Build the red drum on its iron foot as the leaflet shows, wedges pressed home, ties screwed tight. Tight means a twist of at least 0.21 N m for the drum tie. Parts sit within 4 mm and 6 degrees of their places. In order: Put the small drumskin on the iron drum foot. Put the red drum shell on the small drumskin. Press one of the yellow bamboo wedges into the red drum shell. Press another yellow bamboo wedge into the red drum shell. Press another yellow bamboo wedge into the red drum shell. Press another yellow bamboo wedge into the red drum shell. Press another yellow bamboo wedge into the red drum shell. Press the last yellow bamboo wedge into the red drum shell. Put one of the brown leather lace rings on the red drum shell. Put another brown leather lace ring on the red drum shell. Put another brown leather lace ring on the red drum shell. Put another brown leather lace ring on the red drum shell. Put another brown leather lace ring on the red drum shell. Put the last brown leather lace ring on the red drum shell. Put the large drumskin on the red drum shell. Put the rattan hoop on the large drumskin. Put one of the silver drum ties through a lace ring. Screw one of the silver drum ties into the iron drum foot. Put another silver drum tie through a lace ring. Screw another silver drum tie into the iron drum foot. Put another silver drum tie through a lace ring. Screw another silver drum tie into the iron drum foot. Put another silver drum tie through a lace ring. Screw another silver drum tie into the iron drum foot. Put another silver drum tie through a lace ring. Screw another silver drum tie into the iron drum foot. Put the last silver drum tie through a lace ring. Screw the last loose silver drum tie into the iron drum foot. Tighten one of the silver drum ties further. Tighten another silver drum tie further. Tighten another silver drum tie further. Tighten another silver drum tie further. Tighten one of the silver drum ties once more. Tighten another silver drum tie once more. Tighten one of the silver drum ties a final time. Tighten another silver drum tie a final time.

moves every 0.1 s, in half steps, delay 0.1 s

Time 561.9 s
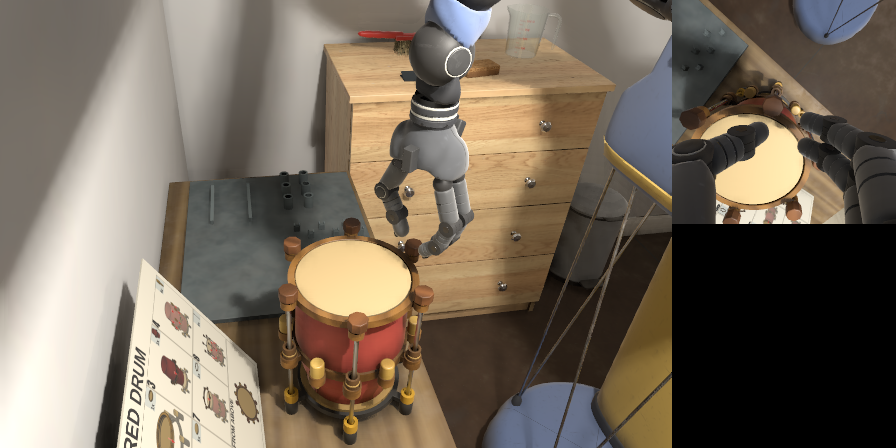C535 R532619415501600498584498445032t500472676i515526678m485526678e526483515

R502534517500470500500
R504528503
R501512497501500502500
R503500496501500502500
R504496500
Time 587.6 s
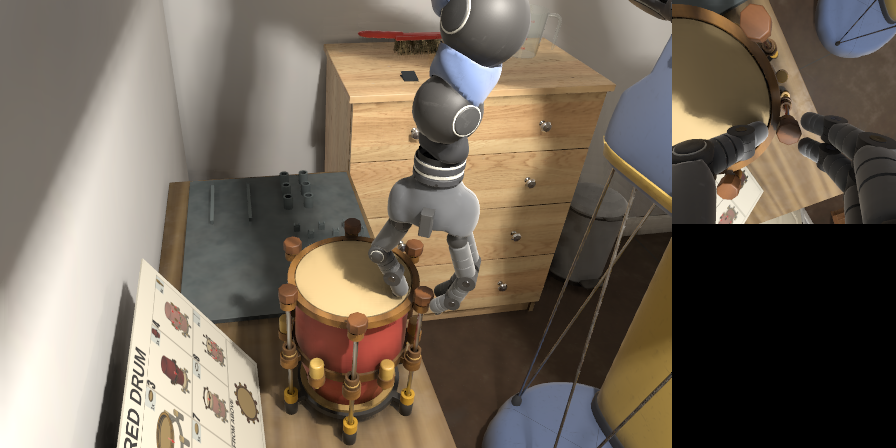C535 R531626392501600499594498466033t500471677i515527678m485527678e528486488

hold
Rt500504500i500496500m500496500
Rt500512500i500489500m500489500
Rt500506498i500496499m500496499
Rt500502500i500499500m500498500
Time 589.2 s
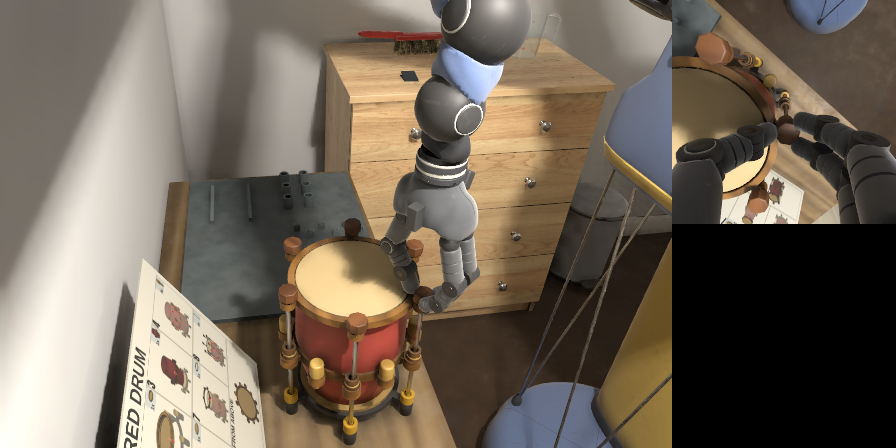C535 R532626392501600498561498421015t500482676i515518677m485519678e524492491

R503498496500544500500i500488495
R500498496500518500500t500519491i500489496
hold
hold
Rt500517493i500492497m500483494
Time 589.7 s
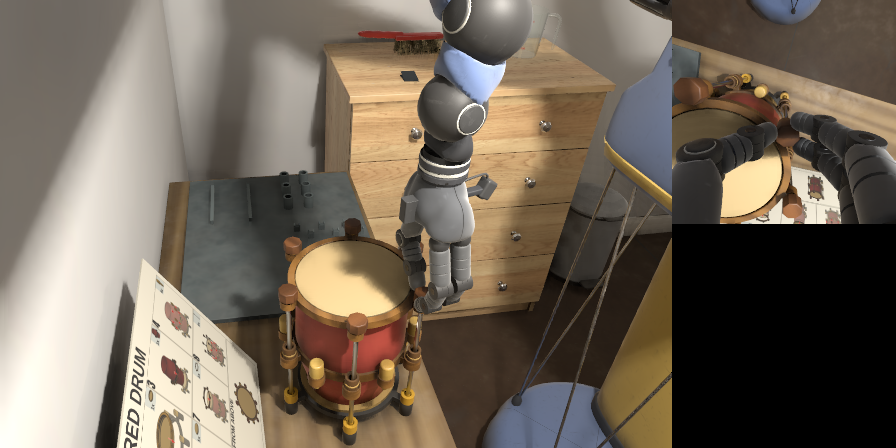C535 R533626392501600498538498408015t500481676i515516677m485521678e523494492

Rt500508497i500496499m500492498
R500496496t500499500i500501500m500501500
Rt500498500i500502500m500502500
Rt500498500i500503500m500503500
Rt500497500i500503500m500504500
Rt500493500i500508500m500505500
Rt500493500i500509500
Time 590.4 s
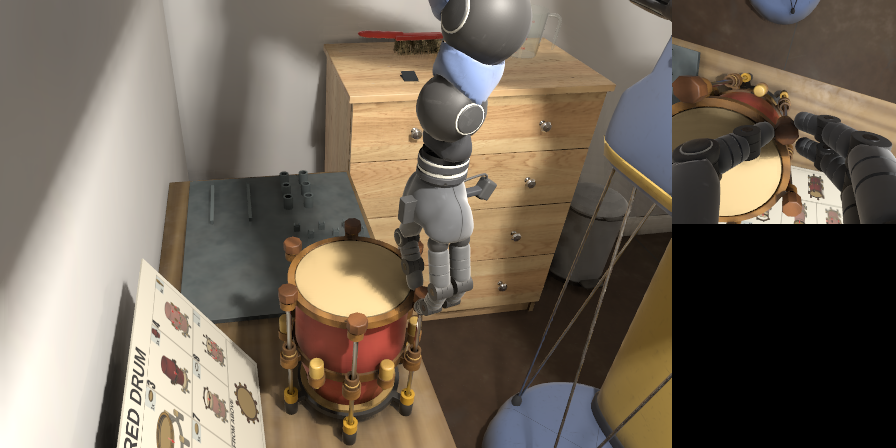C535 R532626392501600498538498407025t500476676i515522678m485526678e523494492

hold
Ri500503500
hold
Ri500499500
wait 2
Rt500505500i500495500m500494500
Rt500511500i500489500m500488500
Rt500511500i500489500
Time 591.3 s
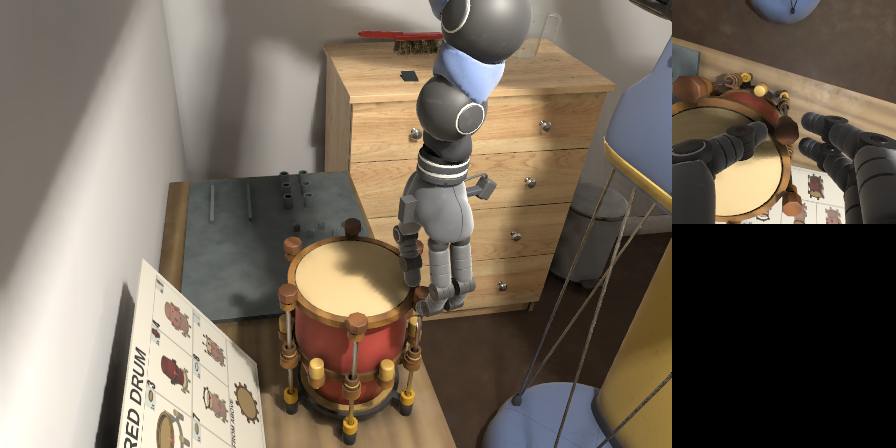C535 R532626392501600498538498408030t500473676i515525678m485525678e523494492

Rt500503499i500498499m500497499
Rt500508496i500495497m500493496
Rt500515493i500489495m500488494
R502498499500506500500t500517492i500487495m500486494
R504496498500522500500t500517493e499504498
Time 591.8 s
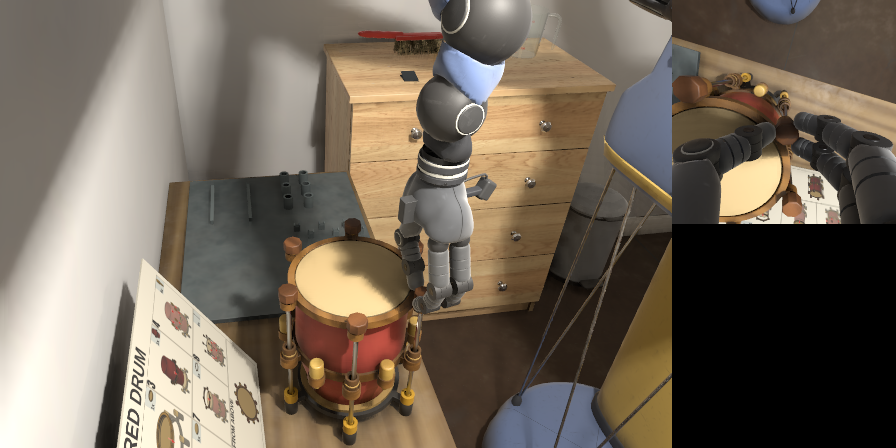C535 R532626392501600498538498407016t500480675i515519677m485519677e523495493

R504496498501540502500t500518493i500487496m500486495
R505496497501560502500t500519492i500486495m500484495
R504498498500570500500
R503498496500562500500i500489496m500483494e489524505
R500498496500544500500m500481493
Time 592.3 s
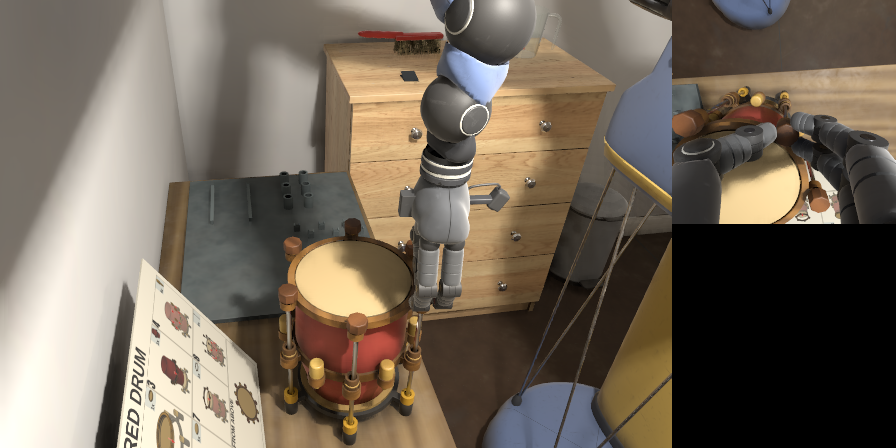C535 R533626392501600498493499400014t500481675i515515676m485520678e521499493

R498498496500524500500i500491497
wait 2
Rt500518492i500494497m500482493
Rt500508497i500498499m500492497
R497496499t500499500i500501500m500501500
Rt500498500i500502500m500502500
Rt500498500i500503500m500503500
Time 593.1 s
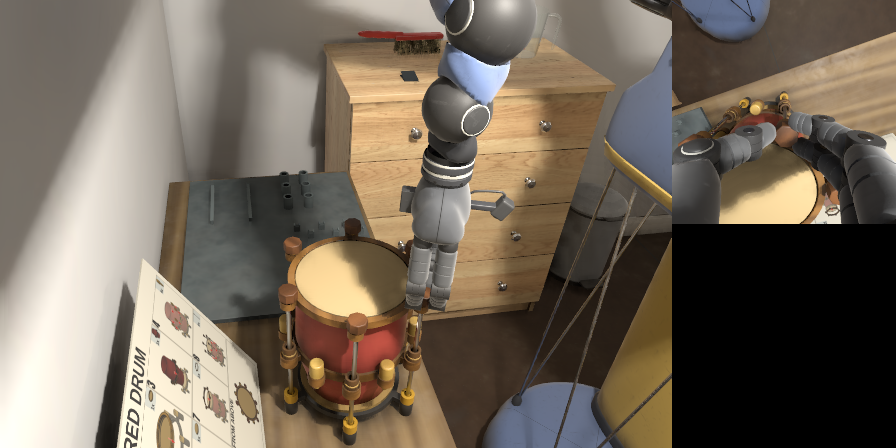C535 R533626392501600498478499402017t500479676i515515676m485521678e521500493

Rt500497500i500504500m500504500
Rt500495500i500508501m500504500
Rt500494500i500510501m500503500
Rt500497501i500509501
Rt500499501i500504501
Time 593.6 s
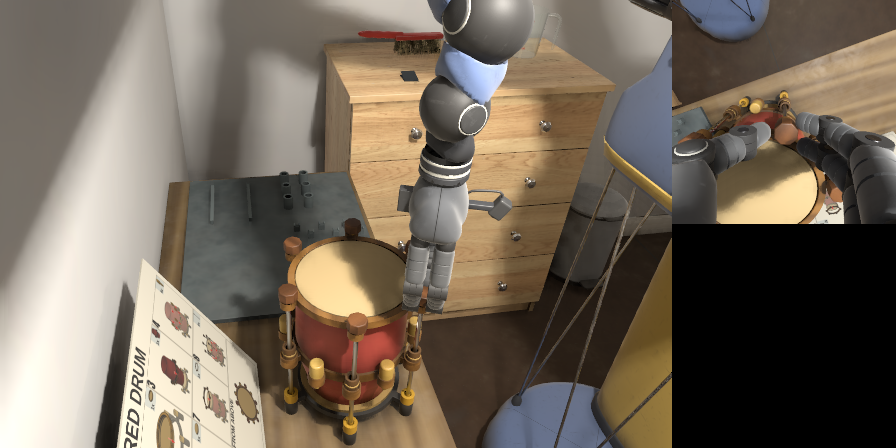C535 R533626392501600499478499403031t500472676i515525677m485526678e521500494

hold
R502482499500498500500
R499460503500496500500
R488448524500478500500e510462533
R471450553501454502500e512452559
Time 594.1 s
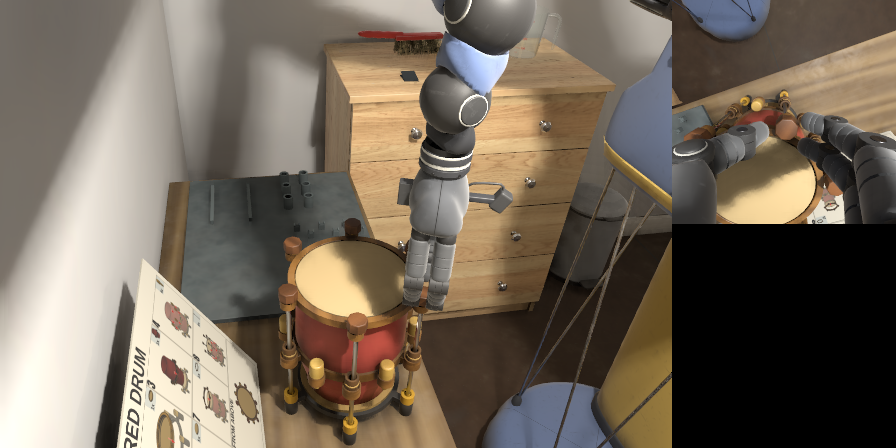C535 R532621393501600498481498402032t500472677i515527678m485526678e522495497

R459462573500438500500e511458575
R452476581500430500500e509468579
R450488582502428499500e507476575
R450496582503426501500e508482572
R451508579501426502500e507490566
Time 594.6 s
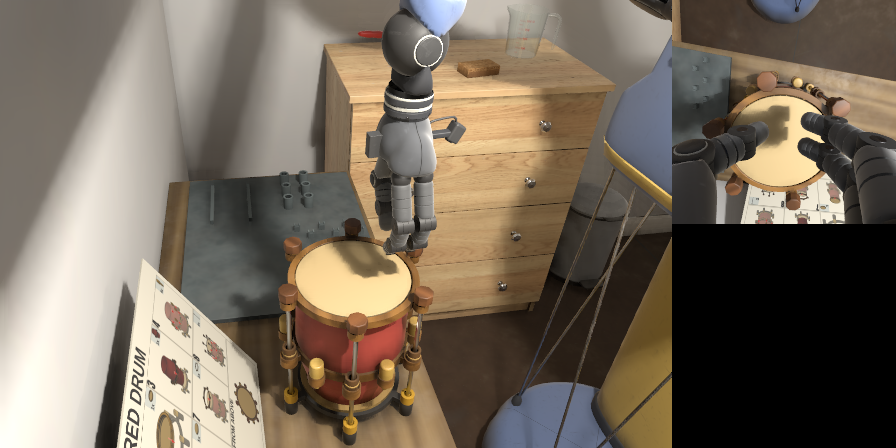C535 R520614414501600498540498409032t500472677i515527678m485526678e525485518

R452518578501430502500e505496563
R459530568502440499500e500506549
R470544551502454499500e495518530
R483544529501472502500
R496536509501488502500
